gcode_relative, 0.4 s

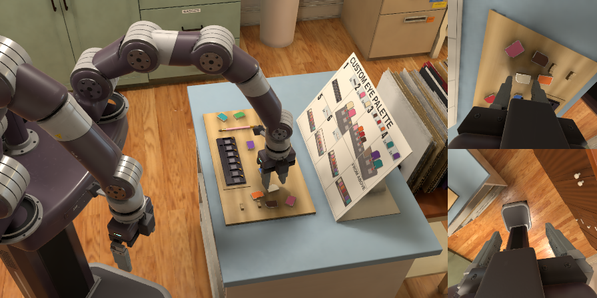R 324 -132 246, 0 0 -100, 0 -100 0, 94. L 508 307 52, 0 0 -100, -73 -68 0, 42. Base. Camera 702 -605 1153, -25 64 -73, 93 36 0

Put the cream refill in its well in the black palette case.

T2 G91 G1 X-1.0 Y-1.8 Z-17.2 A0.0 B0.1 C0.4 S45.0
